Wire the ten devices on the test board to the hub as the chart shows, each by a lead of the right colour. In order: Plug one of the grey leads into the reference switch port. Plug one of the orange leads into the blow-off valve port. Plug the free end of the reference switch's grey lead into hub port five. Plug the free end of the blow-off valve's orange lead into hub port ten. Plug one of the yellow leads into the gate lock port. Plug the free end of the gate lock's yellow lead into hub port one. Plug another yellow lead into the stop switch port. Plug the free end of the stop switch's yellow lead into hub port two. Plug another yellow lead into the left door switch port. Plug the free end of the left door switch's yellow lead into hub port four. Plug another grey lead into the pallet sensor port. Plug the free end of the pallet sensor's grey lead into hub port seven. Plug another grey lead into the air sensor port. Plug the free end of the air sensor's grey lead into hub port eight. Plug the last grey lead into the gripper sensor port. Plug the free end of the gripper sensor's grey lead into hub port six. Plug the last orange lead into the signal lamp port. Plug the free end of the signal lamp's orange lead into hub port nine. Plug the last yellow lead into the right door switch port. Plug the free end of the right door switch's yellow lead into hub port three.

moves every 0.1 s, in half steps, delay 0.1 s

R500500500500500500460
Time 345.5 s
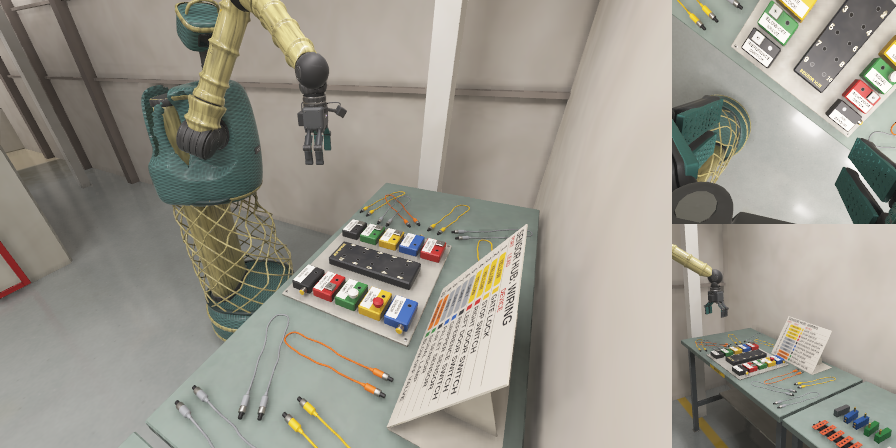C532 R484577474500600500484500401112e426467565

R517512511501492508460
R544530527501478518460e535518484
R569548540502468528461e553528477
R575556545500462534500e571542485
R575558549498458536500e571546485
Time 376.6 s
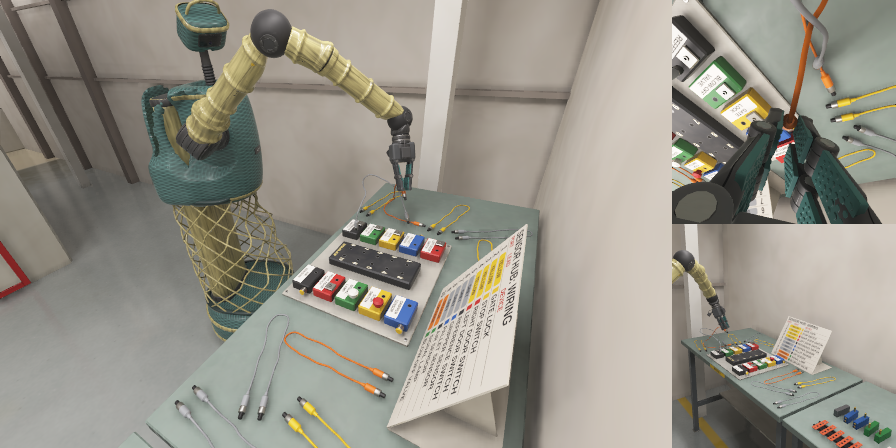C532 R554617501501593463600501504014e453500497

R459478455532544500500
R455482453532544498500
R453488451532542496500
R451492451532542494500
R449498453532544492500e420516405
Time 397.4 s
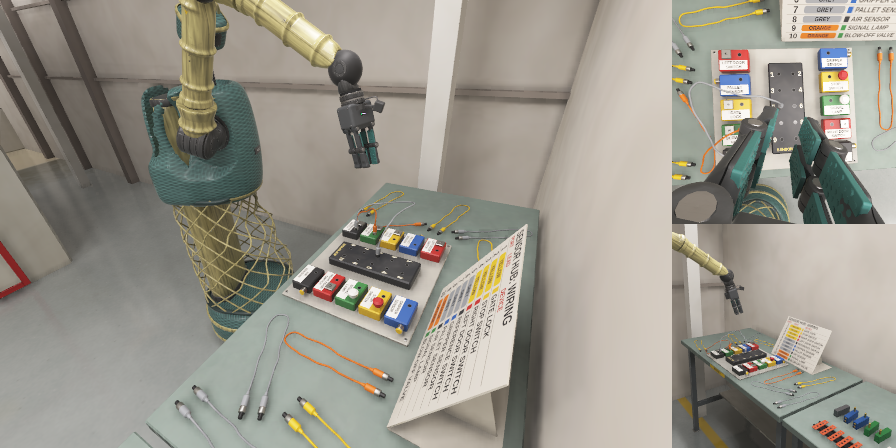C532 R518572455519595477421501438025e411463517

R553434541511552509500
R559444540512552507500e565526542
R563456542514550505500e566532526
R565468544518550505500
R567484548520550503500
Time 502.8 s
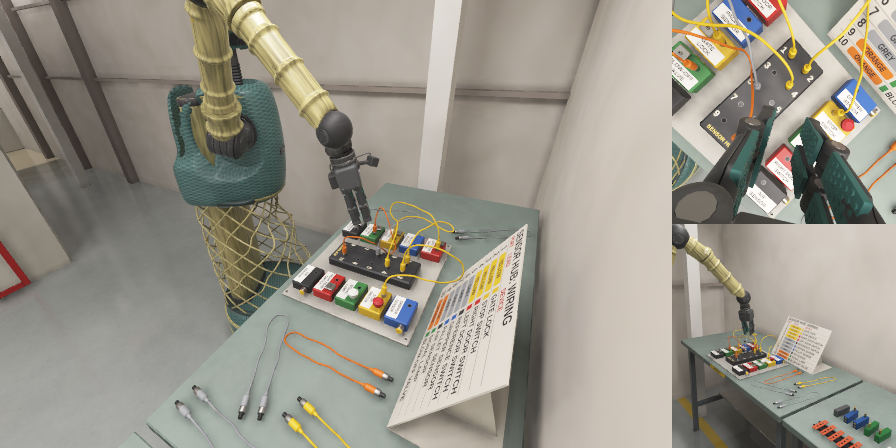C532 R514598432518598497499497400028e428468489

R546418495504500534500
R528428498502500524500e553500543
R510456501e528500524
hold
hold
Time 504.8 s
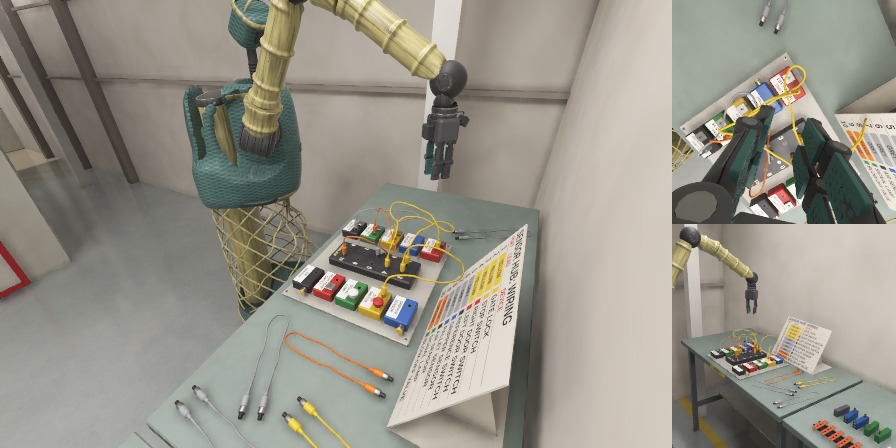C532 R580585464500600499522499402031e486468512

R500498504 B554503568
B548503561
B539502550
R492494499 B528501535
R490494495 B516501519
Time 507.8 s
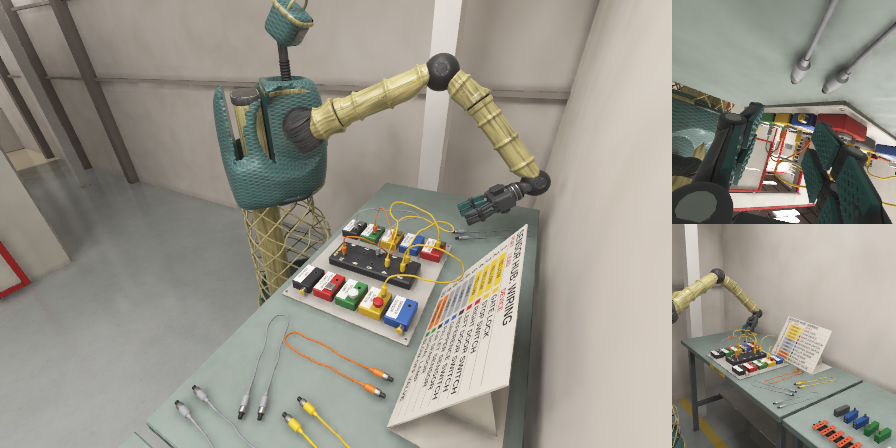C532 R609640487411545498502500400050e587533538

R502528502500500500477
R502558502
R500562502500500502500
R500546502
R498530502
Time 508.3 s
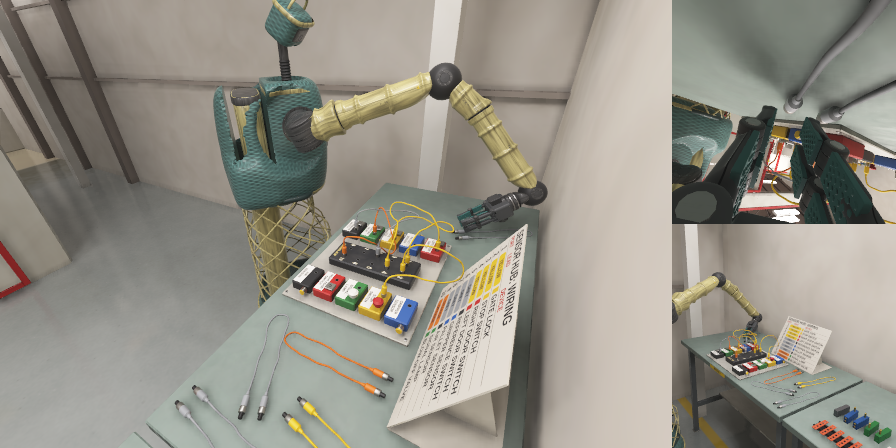C532 R610650487410544498502500400027e589540538

R498518500
R498508500
hold
R500504500500500498490
R500504500500500500490
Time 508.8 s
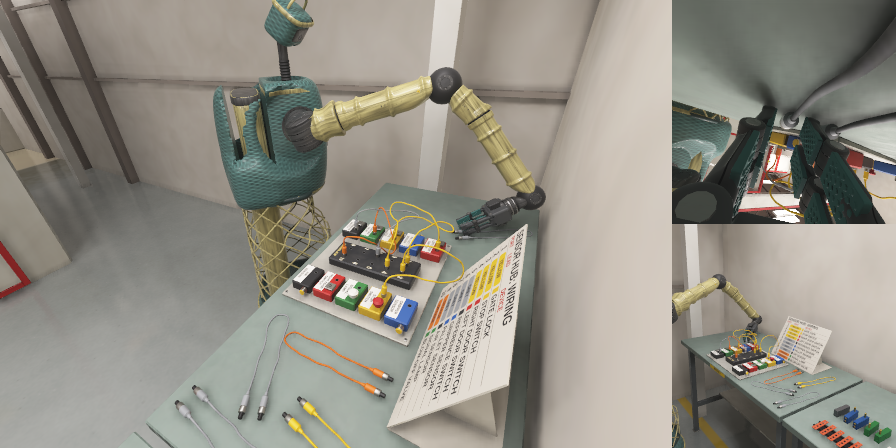C532 R609653487411545498502500400025e590544537

R498504500500500500490
R498502500500500500491
R498502500500500498492
R498502500500500498493
R498502500500500500493
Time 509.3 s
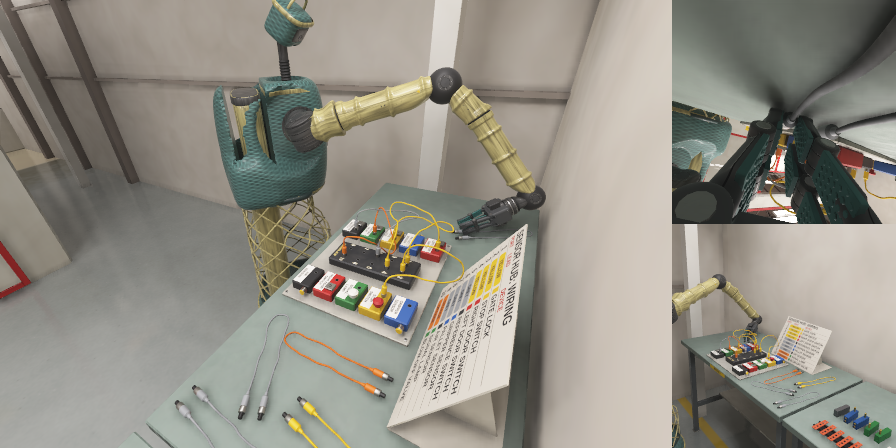C532 R609654487411545498502500400014e590544537

R498502500500500500493
hold
hold
R498478500500504496500e494480504
R496452496499510492500
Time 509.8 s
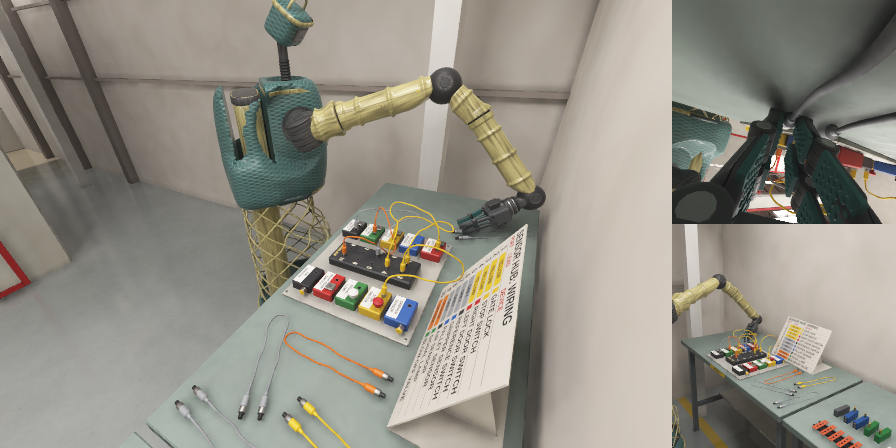C532 R609652487411545499501500400014e590542538

R494420494499520482500
R487402491498528476500
R483396489496534470500
R481396487494536470500
R477396487492538470500
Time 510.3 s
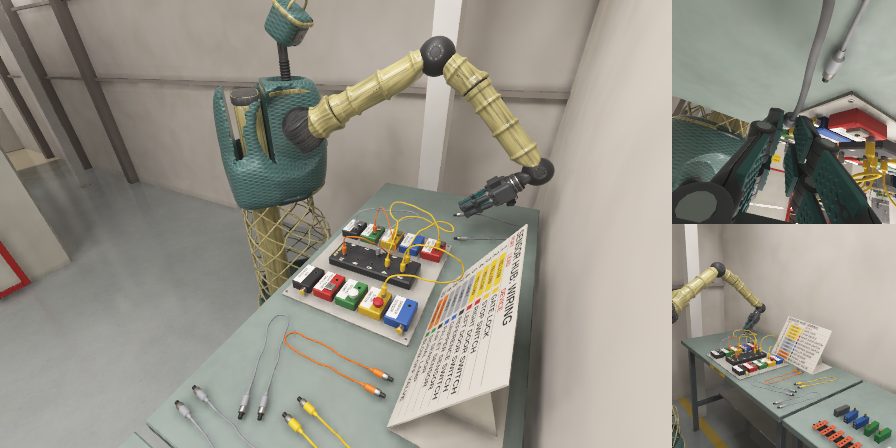C532 R606628484426565518475499403014e576514531

R471396488490538471500
R465398488488538471500e412388508
R463398490484538471500
R459400491482540471500
R455404489480542471500
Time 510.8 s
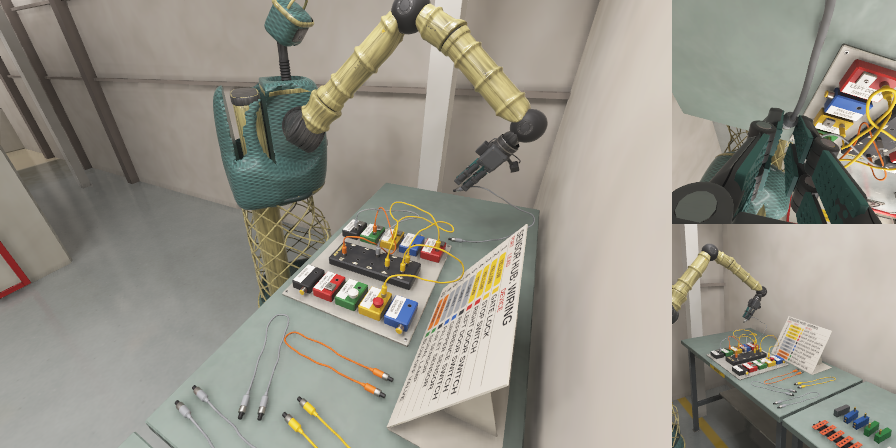C532 R597601481457585530442500419014e551484533

R449410487476542473500
R443416486475540478500
R433434482473540480500e419442575
R422460477473540480500e431456577
R422500473471540482500e454474569
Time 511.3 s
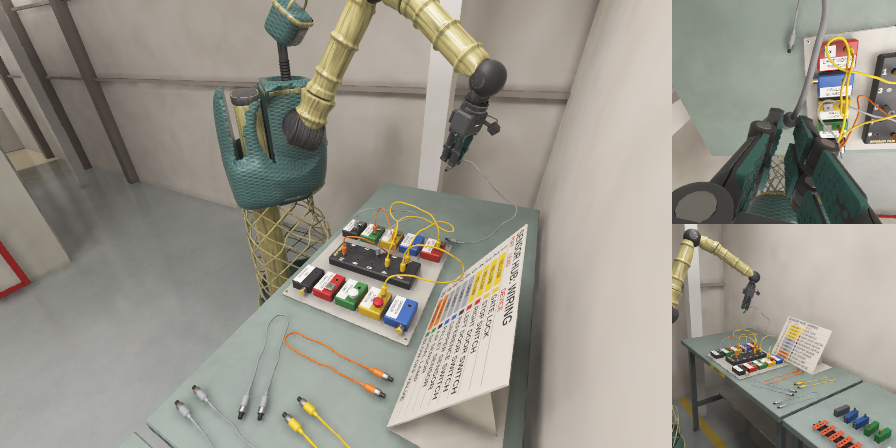C532 R582583477486597521417500444014e531468546

R430538474467540486500e480490561
R444564478465542488500e508506560
R455576483465542490500
R463584486463542492500
R469592488464542496500
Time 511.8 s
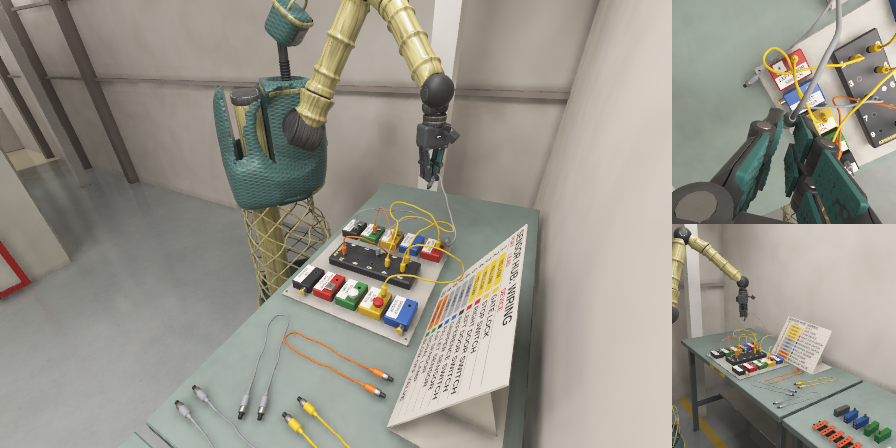C532 R565598470503600491401501483014e529467564

R477598487464540498500
R483602487464540500500
R487602485464538504500
R491598485468534506500
R495584488478524503500
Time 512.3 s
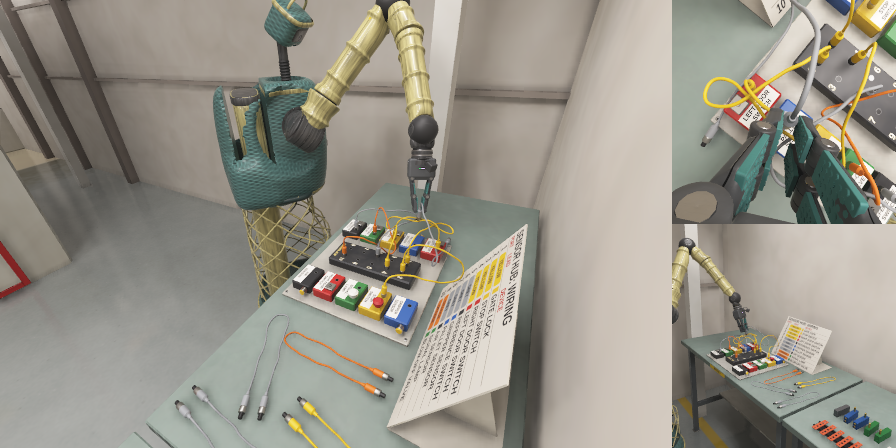C532 R561624466492592461402500519014e556488574

R495568488486514503500
R495550492494506500500
R500536498
R500520500
hold
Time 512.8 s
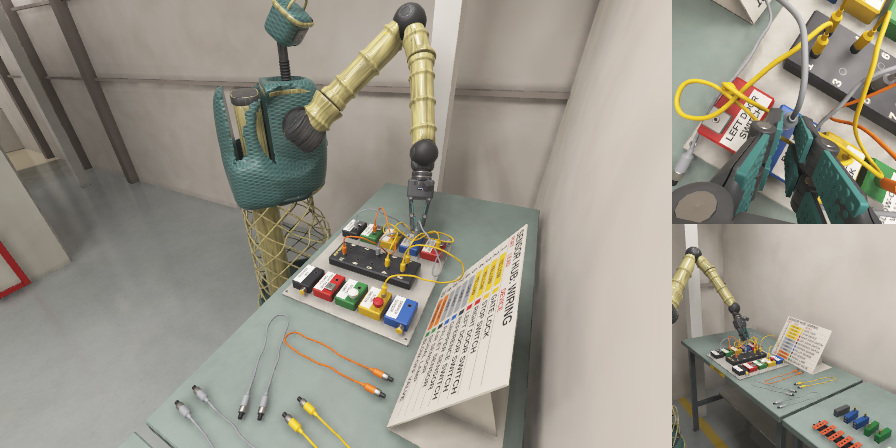C532 R560637464489589456403501526014e564496571

hold
hold
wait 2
R500502502
R498506502
R498510502
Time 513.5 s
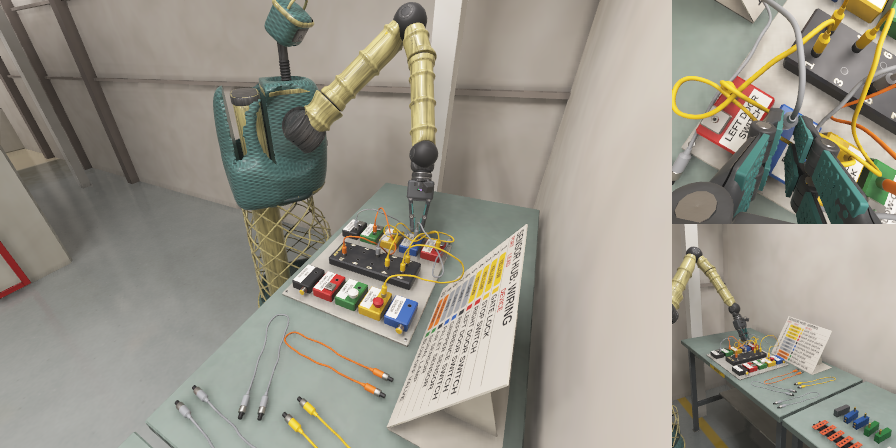C532 R560637464489589456403501526014e565496570

R498512500
R500510500
R500510500
R500510500
R498510500
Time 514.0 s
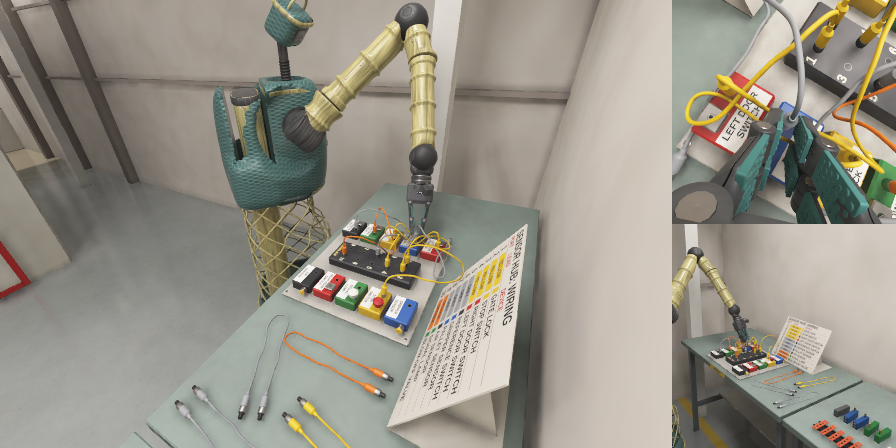C532 R560640465489589456403501526014e566497567

R500512500
R500514500
R500516500
R500518500
R500522500
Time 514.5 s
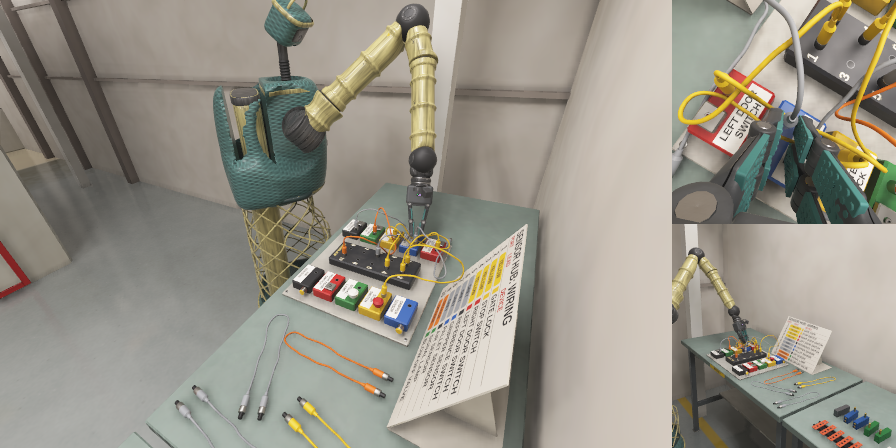C532 R560642465489589455403501526014e566498566

R500522498
R500500500500500500500
R500500500502500500500
hold
hold
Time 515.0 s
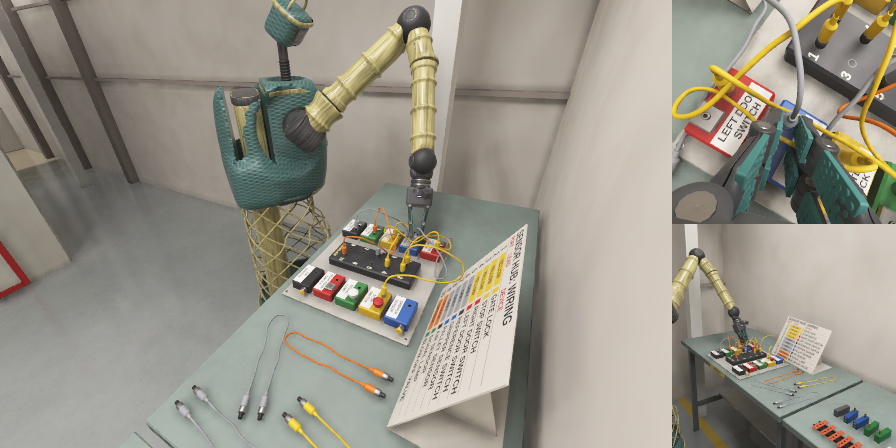C532 R560643464489588455403501526014e567498566

hold
hold
R500504500502500500500
R500506500
hold
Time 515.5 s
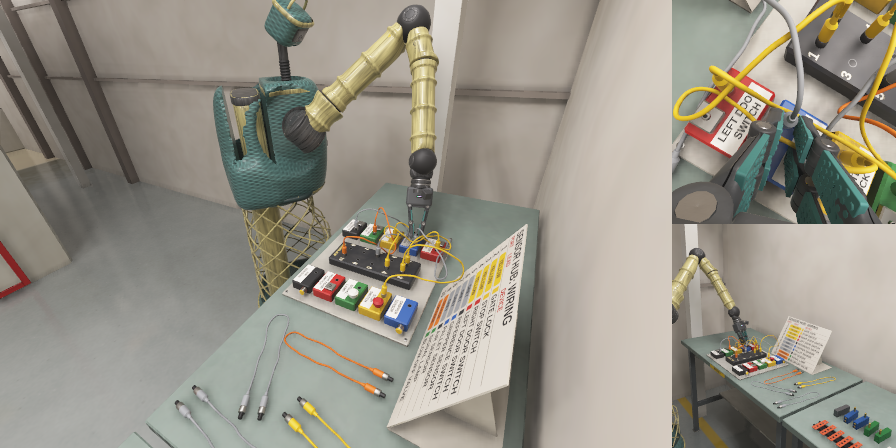C532 R560643464489589455403501526014e567498565

R500508502
hold
hold
R500500500500500500500
hold
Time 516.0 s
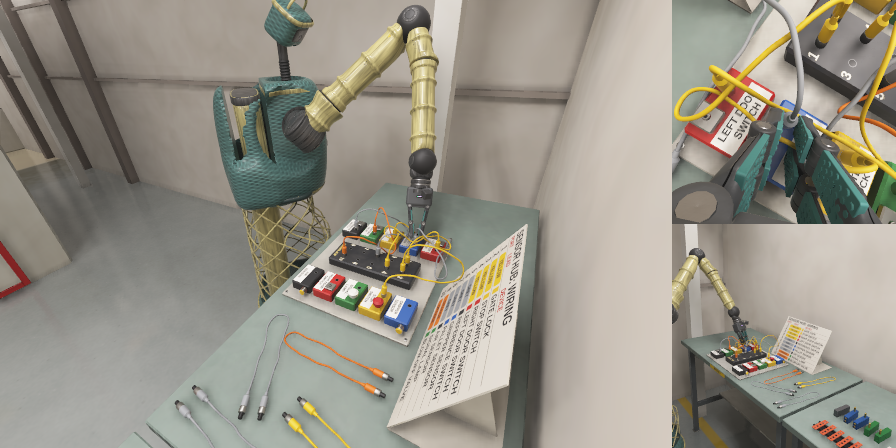C532 R560643464489588454403501526014e567499566

hold
hold
R500500500500500500511
hold
hold
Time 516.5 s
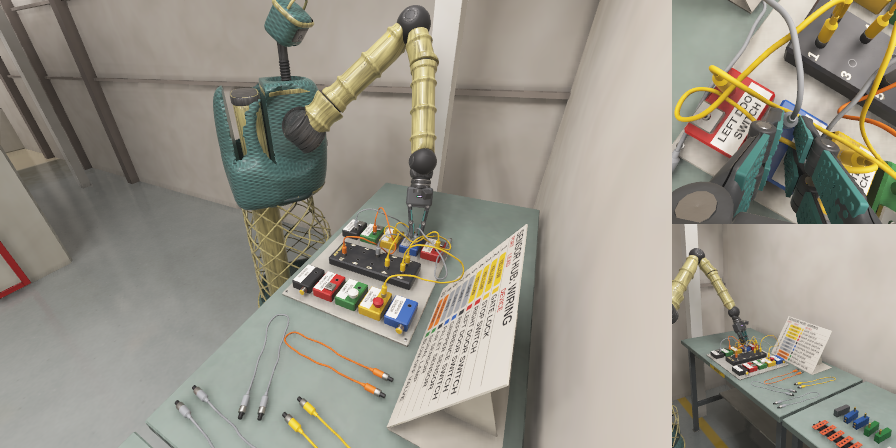C532 R560643464489588454403501526019e567499566

hold
R500488500502500500500
R500458500
R500428502502500498500
R498408504
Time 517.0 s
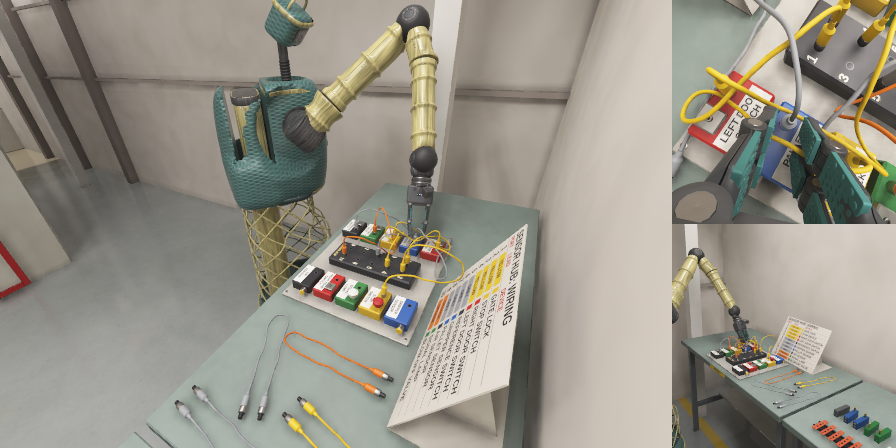C532 R560637464489589455403501526025e564496572

R498398500502500500500
R500396498504502500500
R504398496508504497500
R508400497514504497500
R516400501518504497500e467476520
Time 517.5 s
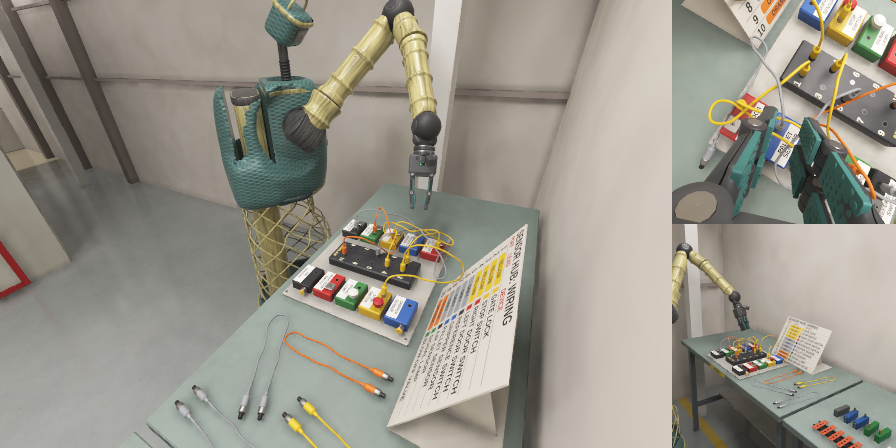C532 R560610464490591460404502528025e553488585

R528402506518506497500
R547412513520506495500
R564430522522506495500
R574464525522506495505
R578512527522506493500
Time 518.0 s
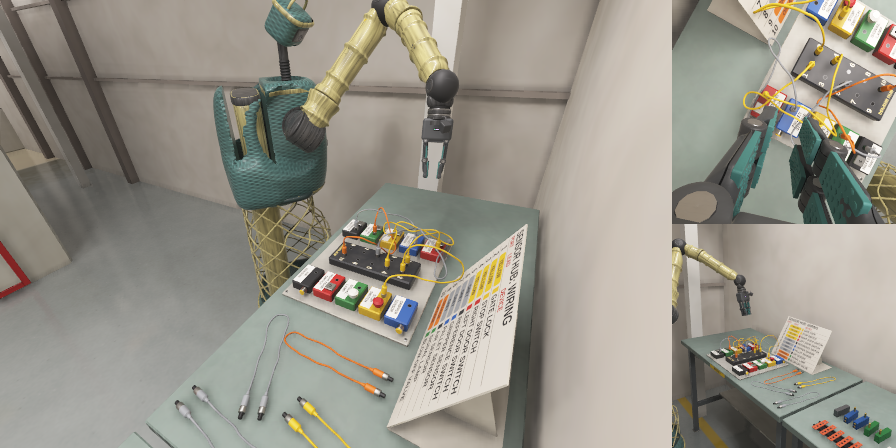C532 R572587468493597477405501532025e547484587

R574556525524506492510e529510450
R559582520524508492500
R547594515523508490505
R537600510521506491500
R529602508521506491505e530514412
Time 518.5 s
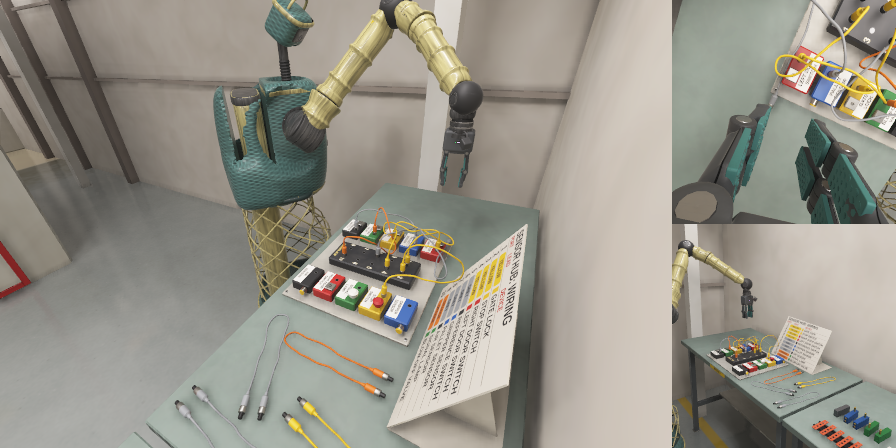C532 R587602473498600496407500538040e554486575

R522604507519506491500e530518410
R518604505517506491505e526520404
R512602503517506491500e524524402
R508594501515504491500e520526409
R504580500510502493500
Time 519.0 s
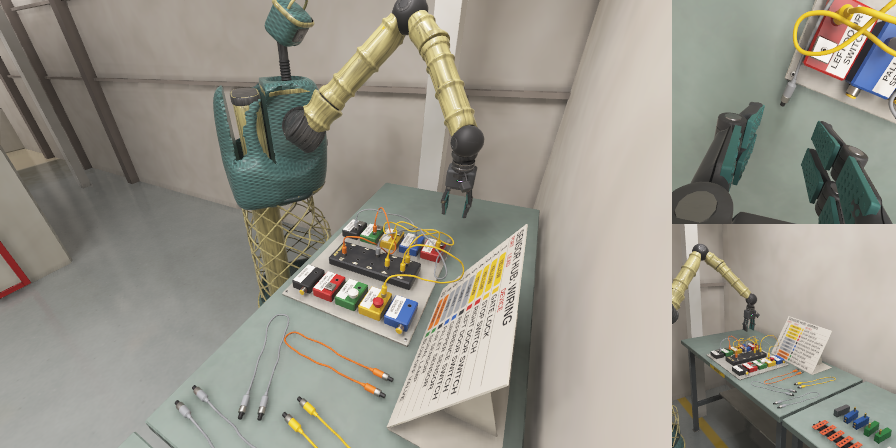C532 R593632474506599514410499543050e562493546

R500558500504502496500
R498528502
hold
R498498502500500500500
R500498502
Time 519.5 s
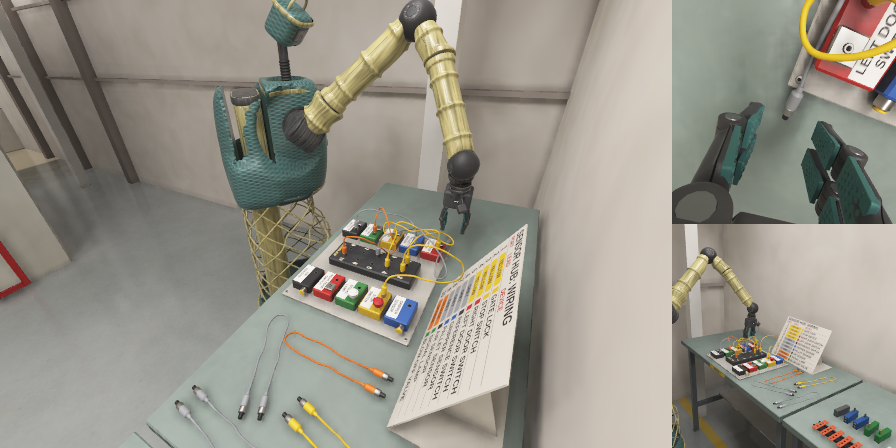C532 R593642474508598517410500544050e564496540

hold
R502500502
R502498506 B499500499
R504498506 B499500497
R506500506 B498500495
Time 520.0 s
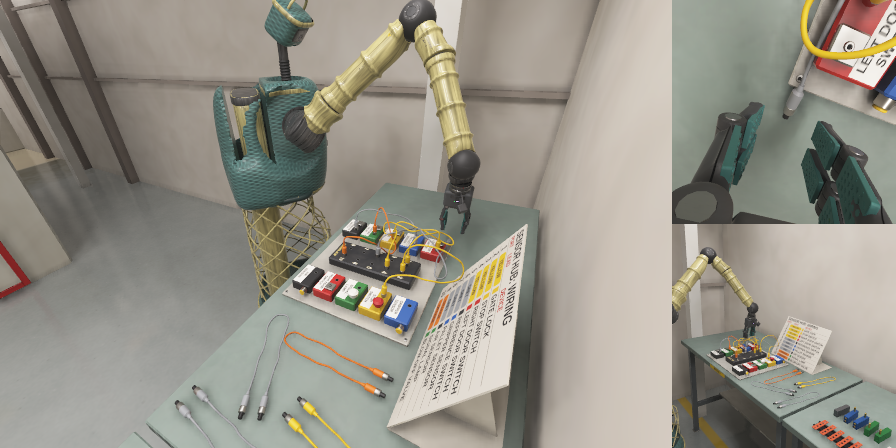C532 R593642474508598518410500544050e564496540

R511500509500498500500 B497500493
R515500513 B496500492
R519498517500498500500 B495500490
R523498521500496500500 B495500489
R528498524 B494500487
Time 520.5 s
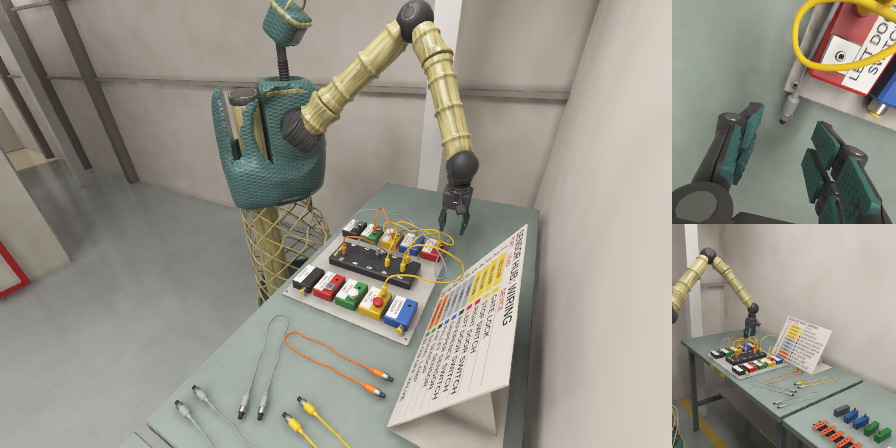C532 R592642472508598517411499545050e561496539

R534500528500496500500e510508527 B493500485
R536498532500494498500e510508529 B493500484
R540498535500494498500 B492500483
R545498539500494500500 B491500482
R547500543500494500500 B491500481
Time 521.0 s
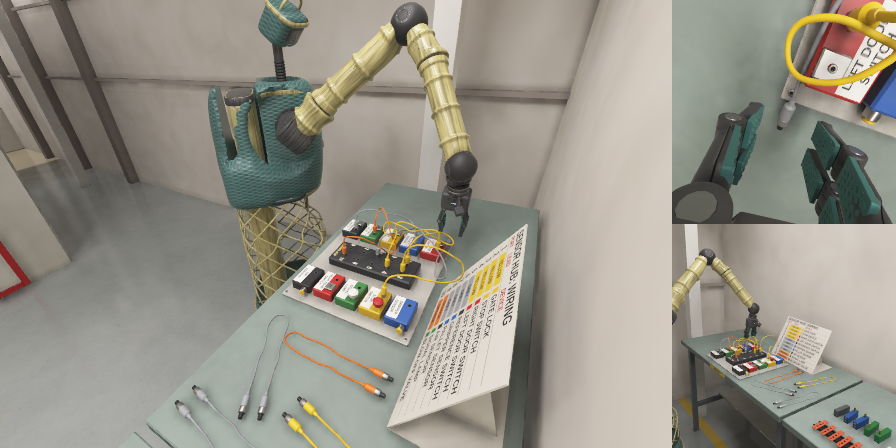C532 R591642470509598517411500546050e557498538

R549498545500492500500 B491500479
R553498549500492500500 B490500478
R555498549500492498500e515512541 B489500478
R557500552500492498500 B489500477
R562500554500492500500 B489500476
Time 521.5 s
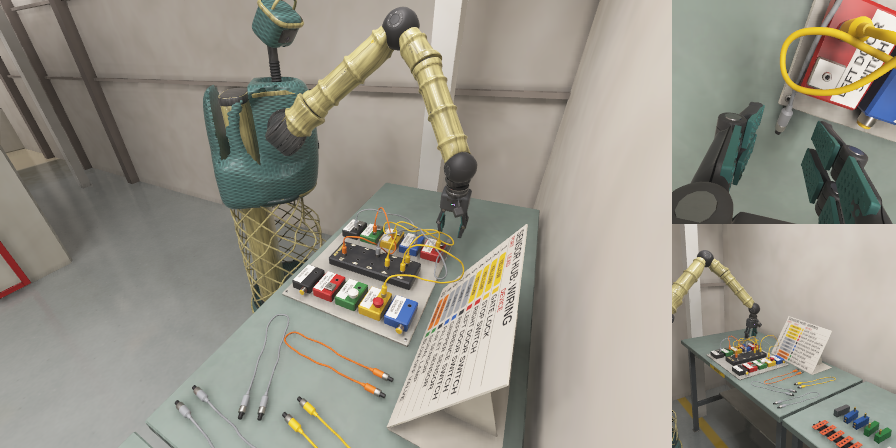C532 R589642468509598517412500547050e550501537

R564498554500492500500 B489500476
R564498556500490498500 B489500475
R564498558502490498500e513516541 B489500475
R566498560502490500500e515520543 B488500475
R568500562500490500500e515518543 B488500475
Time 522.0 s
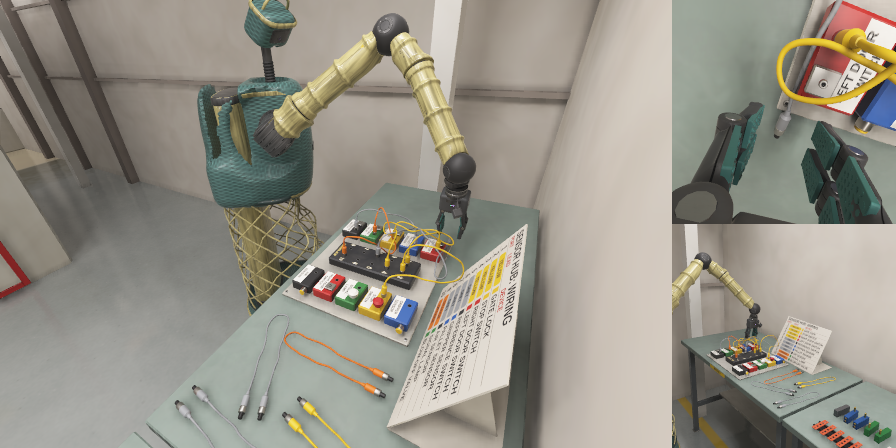C532 R589642467509598517412500547050e543505537

R566500560500490498500e513516541 B489500475
R564500560500490498500e513516539 B489500476
R566500560500490500500 B489500476
R566498558500492500500 B489500476
R564498558500492500500 B489500477
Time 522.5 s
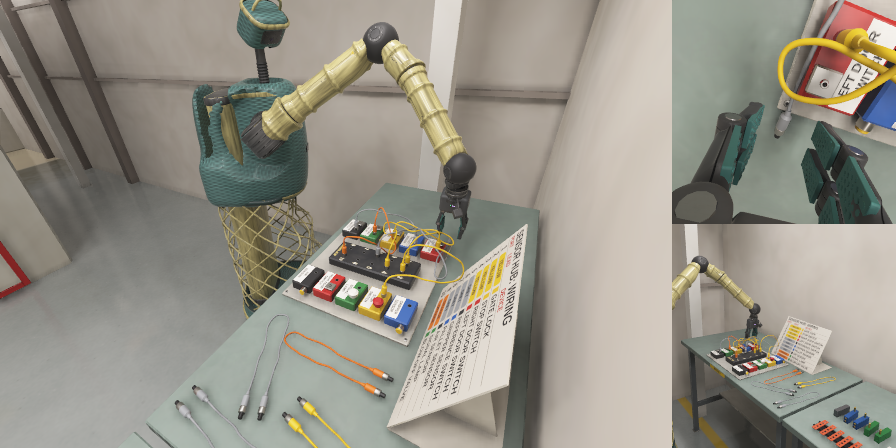C532 R589642467509598517412500547050e535510537

R560500558500490498500 B489500478
R560498556500490498500 B490500479
R558498554502492500500e514520531 B491500480
R555500551502492500500e514520533 B491500481
R553502549500492500500 B492500482
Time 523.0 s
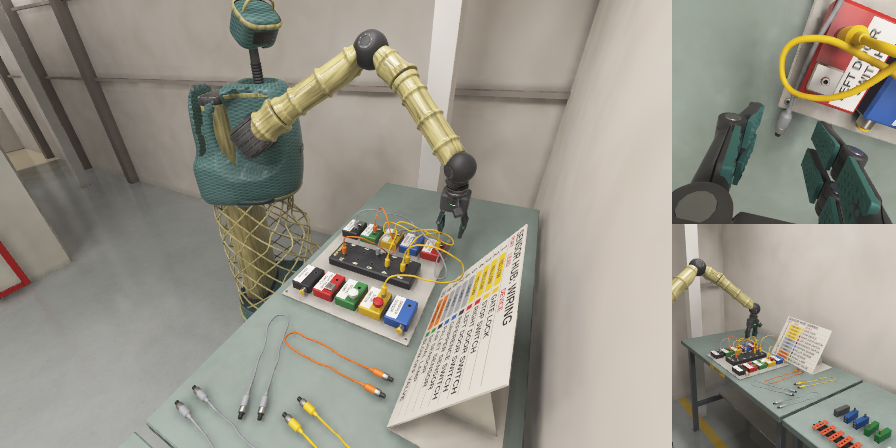C532 R589642468508598518412499547050e527516537

R549498547500492498500 B492500484
R547498545500492498500 B493500485
R543500543500494500500 B494500486
R538500538500494500500 B494500488
R534500536500494500500 B495500490
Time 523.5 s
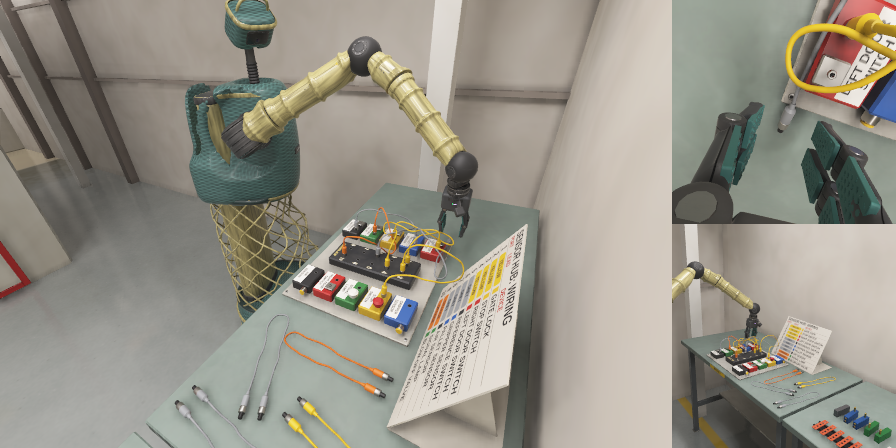C532 R591642469508598517411499546050e523519537

R528498532500496498500 B496500491
R526500528500496498500 B496500493
R522500523500496500500e505510516 B497500495
R517498519e505510516 B499500496
R513500515500498500500e503506510
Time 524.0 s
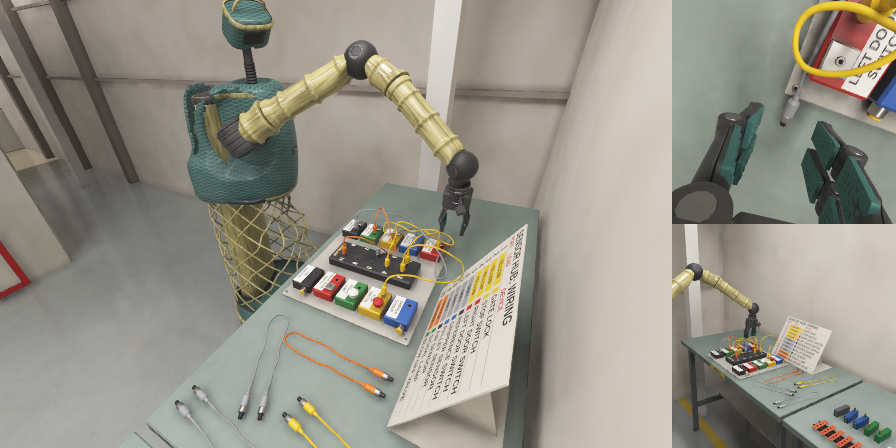C532 R592642472508598517411500545050e520522539

R509502513e502502506
R505500512500498500500e502502506
R505498508
hold
hold
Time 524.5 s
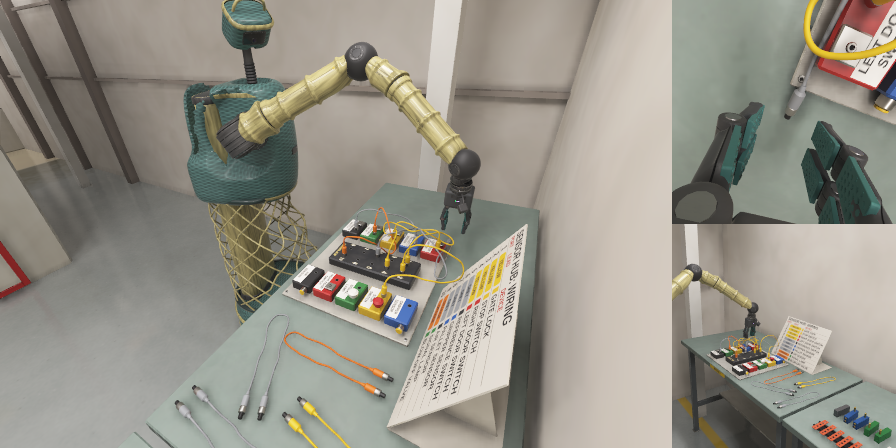C532 R594642475508598517410500544050e520522540

R498500500
hold
hold
hold
R496520500496506502476
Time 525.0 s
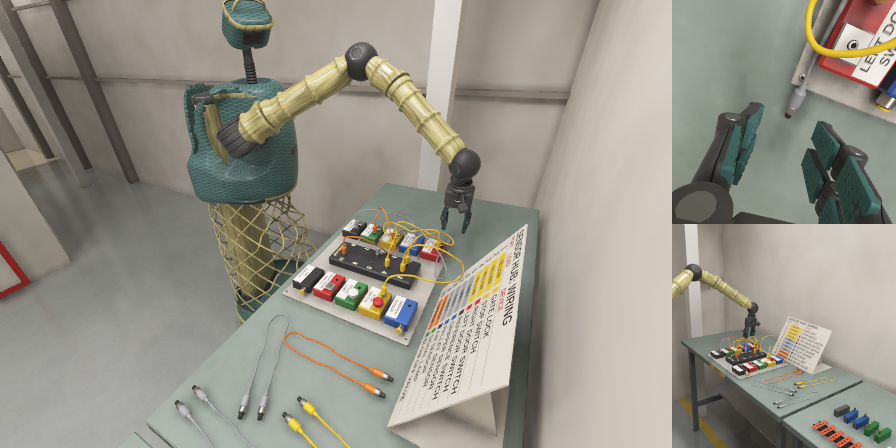C532 R594642475508598517410500544050e520522540

R492540503492512503473e507512508
R492548505492510503500
R496540500494506502483
R498532500
R500524500
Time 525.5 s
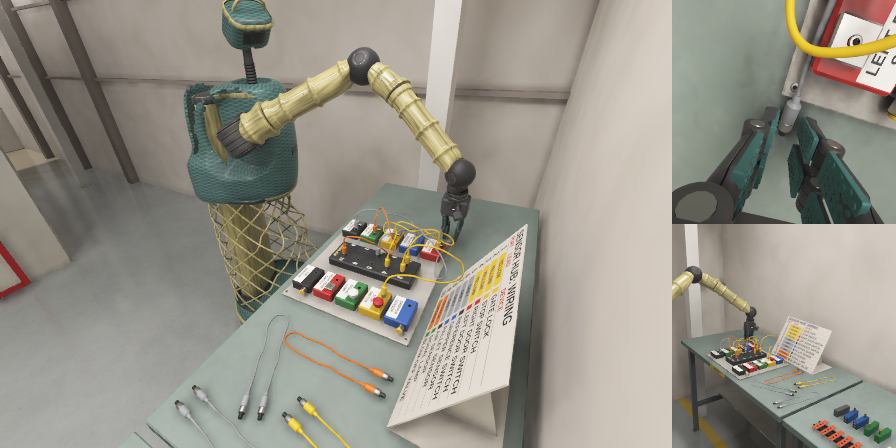C532 R593652475507599512413500550022e523527541

R510512495502502498500
R519504489506502496500
R527500480513502491500
R529502476523502486500
R528498472529504482500
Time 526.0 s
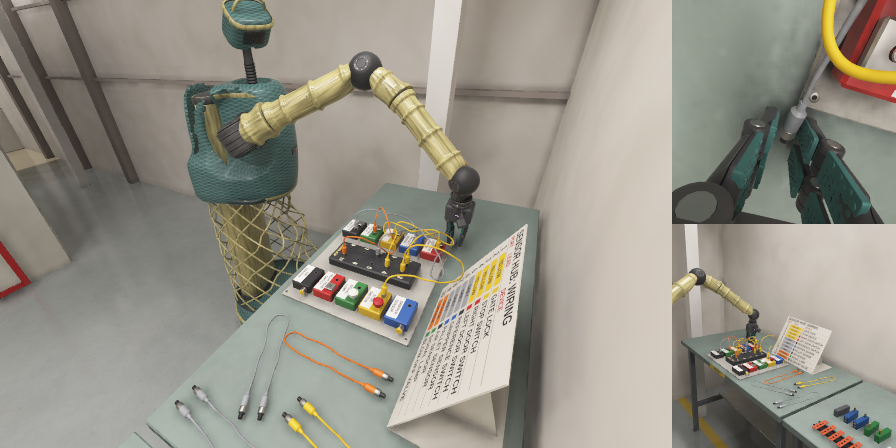C532 R598654471513597521414500551022e523529530

R524496472533504480500e483506393
R520494475535504478500e479510393
R517496479535506478500
R513494481535506478500
R507496484533504478500
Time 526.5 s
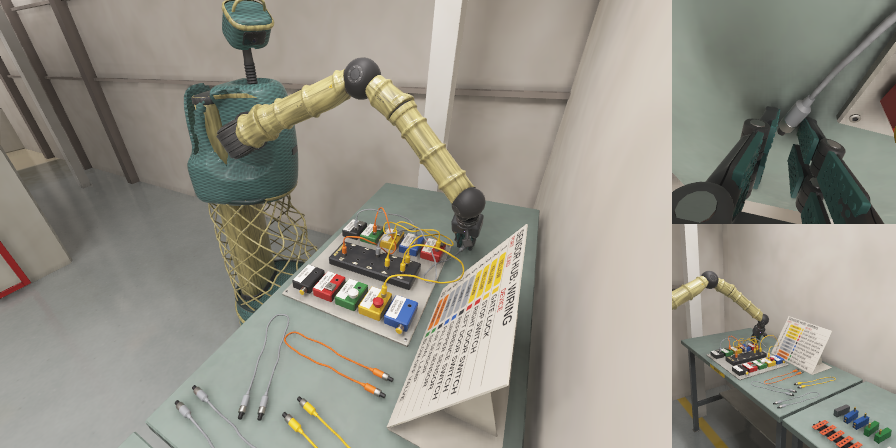C532 R603654465531582548416500555022e517532503

R503496488533502478500
R499496490535502478500
R495496490535502476500
R493498490531500478500e473534428
R496498494519500487500
